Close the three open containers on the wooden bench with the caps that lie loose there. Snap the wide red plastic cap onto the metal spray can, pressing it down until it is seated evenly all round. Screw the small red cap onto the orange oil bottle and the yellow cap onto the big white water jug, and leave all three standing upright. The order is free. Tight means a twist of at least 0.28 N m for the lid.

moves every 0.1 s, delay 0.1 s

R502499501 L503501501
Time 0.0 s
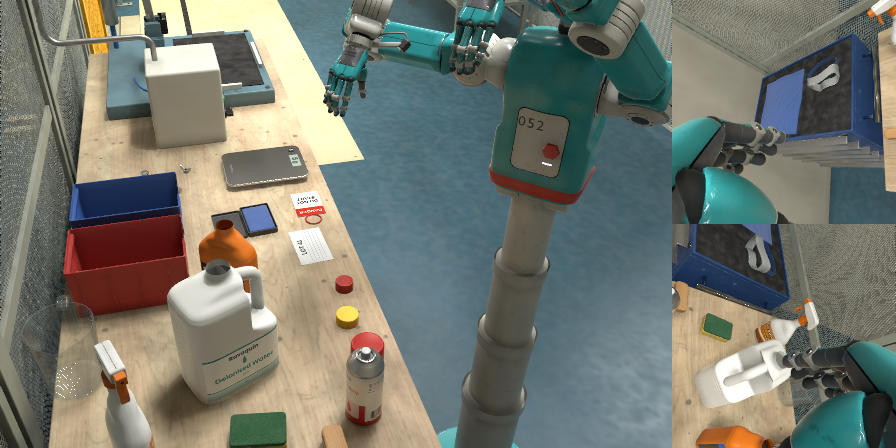C536 R507629510500600500449500414063t510492581i514569582m503570583r492570580l481569568e517623570 L544590466500600500551500586063t510508581i514431582m503430583r492430580l481431568e598585487

R502501501 L503502501
R502506501e500507499 L504507501e498508501
R502513500e499514499 L504514501e498515501
R502519500e499520498 L503520501e499520500
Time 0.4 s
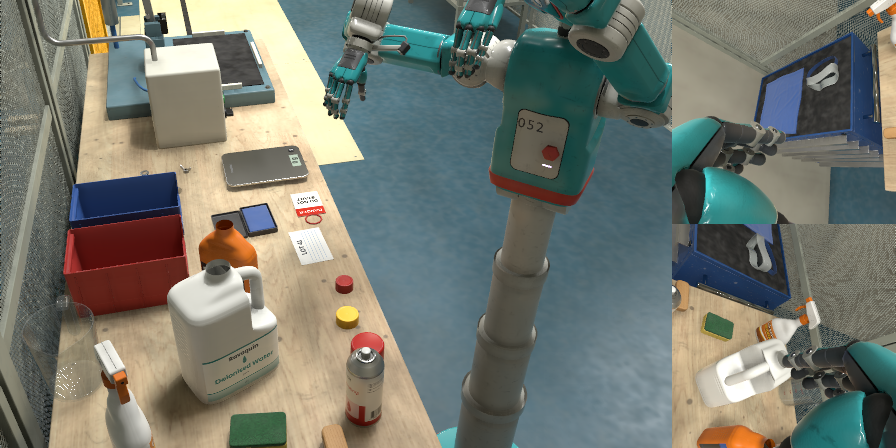C536 R507632510500600500449500414063t510492581i514569582m503570583r492570580l481569568e517626570 L544593466500600500551500586063t510508581i514431582m503430583r492430580l481431568e598588487

R502524501e499526498 L503525501e502521494
R502525501e499529498 L504527501e503522492
R502522501e499525498 L504524500e500522497
R503520501e499522498 L503521501e497522501
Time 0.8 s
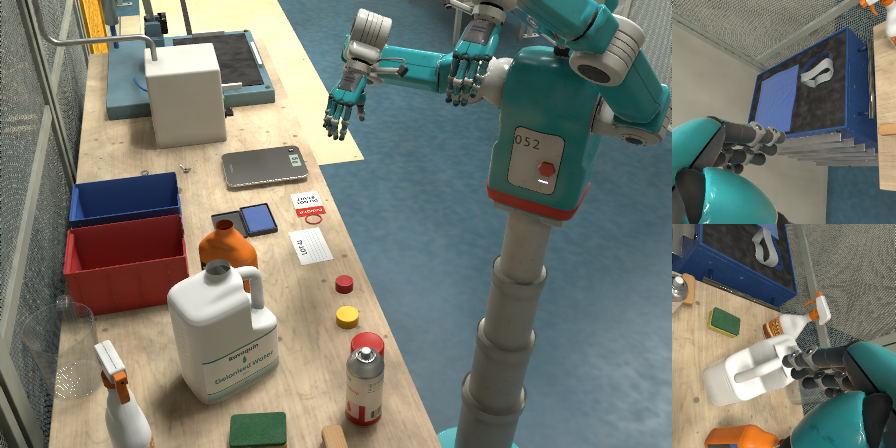C536 R507642510500600500449500414063t510492581i514569582m503570583r492570580l481569568e517637569 L544603466500600500551500586063t510508581i514431582m503430583r492430580l481431568e600597484

R503520501e499522498 L503520501e497522501
R502520501e499522498 L503521501e498522500
R502520501e499522498 L503521501e498522500
R502520501e499522498 L503521501e498522500
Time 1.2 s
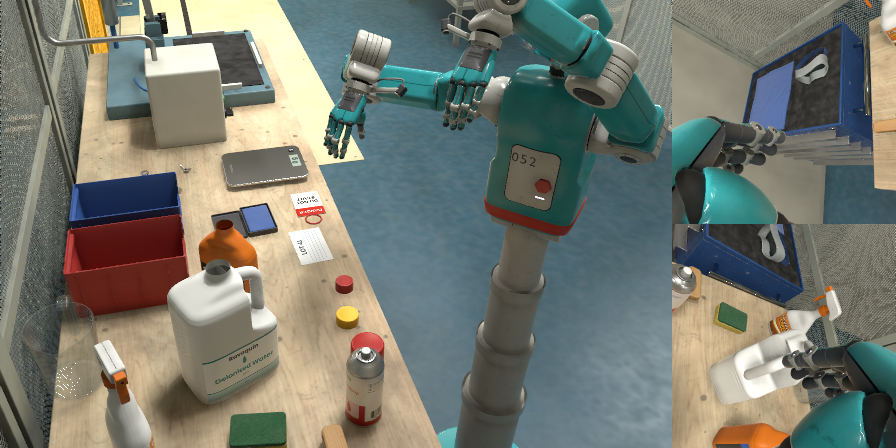C536 R507651510500600500449500414063t510492581i514569582m503570583r492570580l481569568e516647568 L544612466500600500551500586063t510508581i514431582m503430583r492430580l481431568e600606484

R502519501e499522498 L503520501e498521500
R502518500e499521498 L503519501e498520501
R502519500e499521498 L503519501e498520500
R502518501e499520498 L503519501e498520500
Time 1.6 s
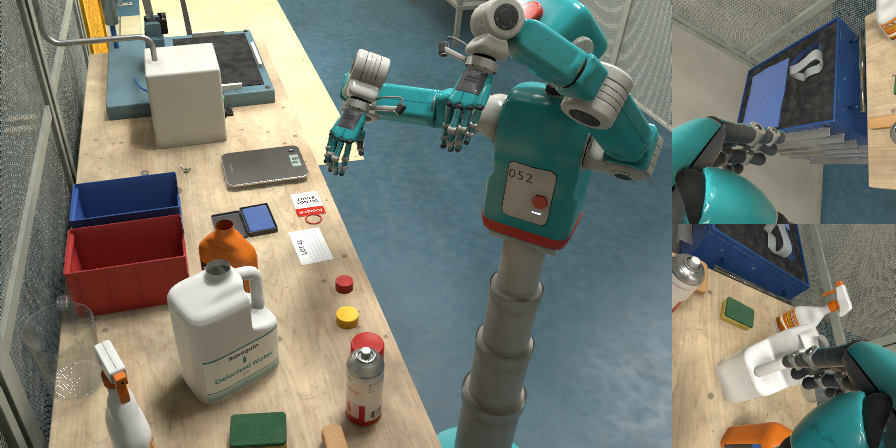C536 R507660510500600500449500414063t510492581i514569582m503570583r492570580l481569568e516657567 L544620466500600500551500586063t510508581i514431582m503430583r492430580l481431568e600614483

R502518501e499520498 L503519501e498520501
R502516501e499518499 L503517501e496520503
R502512501e499513500 L504512501e494519508
L503506501e495512507
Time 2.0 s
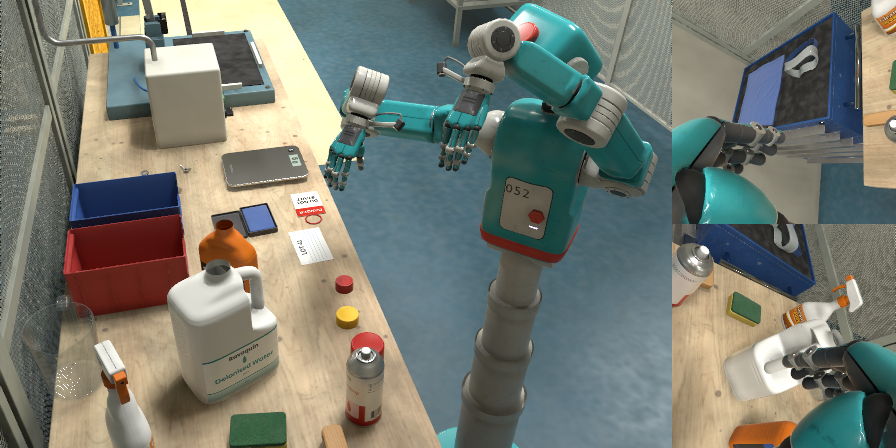C536 R507666510500600500449500414063t510492581i514569582m503570583r492570580l481569568e516664567 L544627466500600500551500586063t510508581i514431582m503430583r492430580l481431568e599622484

Le497505503
L503500501
hold
hold
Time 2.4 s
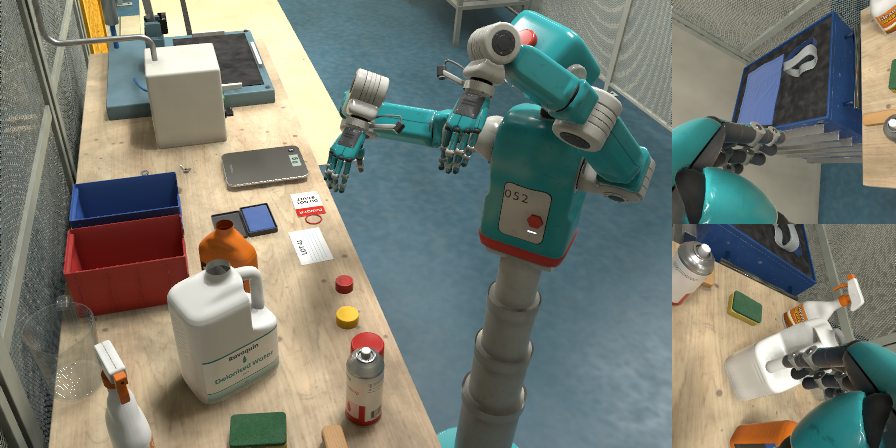C536 R507667510500600500449500414063t510492581i514569582m503570583r492570580l481569568e516664567 L545627466500600500551500586063t510508581i514431582m503430583r492430580l481431568e599622485

hold
L502502502501500501500
L499505504504502502500
L495508506508504504500
L490512509513505506500
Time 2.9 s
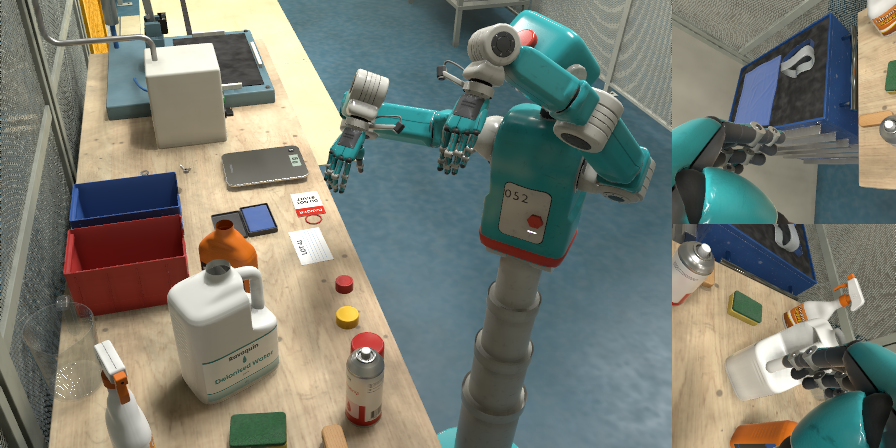C536 R507667510500600500449500414063t510492581i514569582m503570583r492570580l481569568e516664567 L543629467498600504553497585063t510508581i514431582m503430583r492430580l481431568e599623483

R502500501 L487515514519507509500
L485517519525508511500
L485515524532508512500
L486511530539507513500e499518482
